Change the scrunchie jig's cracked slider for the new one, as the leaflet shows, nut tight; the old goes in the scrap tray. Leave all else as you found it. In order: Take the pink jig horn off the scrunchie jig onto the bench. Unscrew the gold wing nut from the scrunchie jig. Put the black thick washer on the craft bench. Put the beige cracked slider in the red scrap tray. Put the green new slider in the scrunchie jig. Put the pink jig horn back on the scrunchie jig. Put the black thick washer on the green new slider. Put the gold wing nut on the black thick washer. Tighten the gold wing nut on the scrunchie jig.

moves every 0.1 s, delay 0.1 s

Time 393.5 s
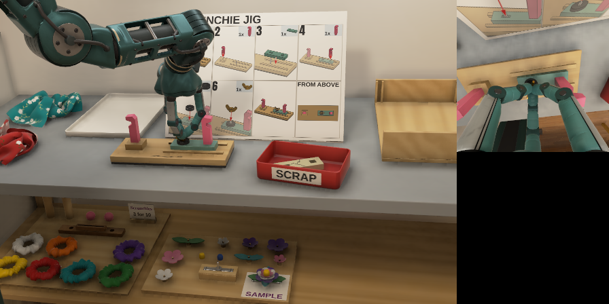C525 R468617530500600500563500422000t500490650i505503650m493504650e426549478

R498502500500503501500
R498502500500502501500
hold
hold
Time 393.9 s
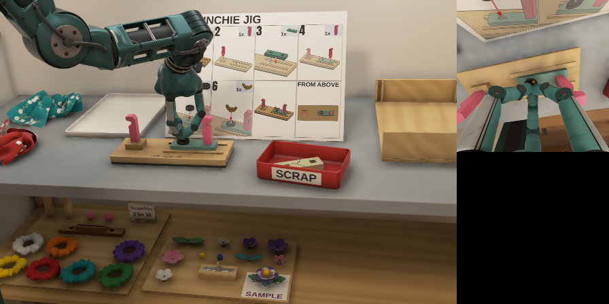C525 R468617530500600500560500420000t500490650i505503650m493504650e426549477

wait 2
R498501500t500511494i485491489m517490488
R498500500t500502498i496498496m506497495
R497499500t500492502i509505502m493504501
R496497501t500488503i514508503m488507502
R496495501t500486504i516509504m486508503
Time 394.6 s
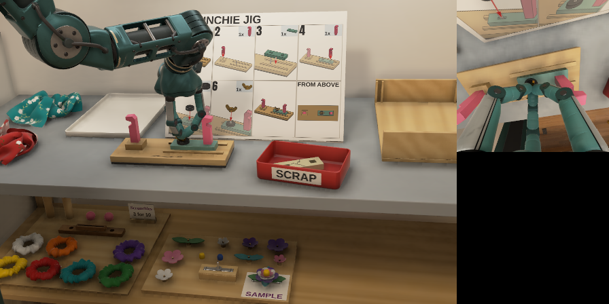C525 R467617530500600500560500420000t500489649i506503649m493504650e425549477

R496494500t500492502i510506502m487508503
R497493500t500498500i504502501m491505502
R498492501500498500500m496502501
R499494501500492500500m502499500
